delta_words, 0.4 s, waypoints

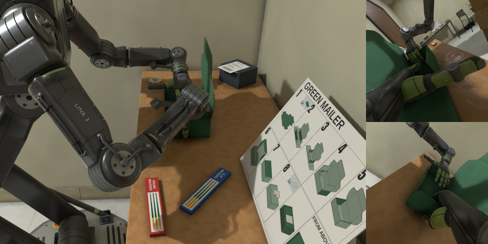R 18 602 904, 0 100 6, -3 -6 100, 12, tips 16 46 122, 21 72 124, 4 73 124, -12 73 121, -28 73 109. L 1 632 1119, 6 93 -37, -13 37 92, 96, tips 123 -4 34, 27 -144 97, 4 -154 102, -18 -145 97, -38 -125 83. Base. Camera 1422, 1 52 85, 100 -2 0

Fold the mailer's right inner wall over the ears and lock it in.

R up 2 away 2 tipaway 0 close 11t503523488i500486496m500495498r500495498l501500500 L left 1 down 1 away 1 tipaway 0t500500500i500500500m500500500r500500500l494508509 B500500500
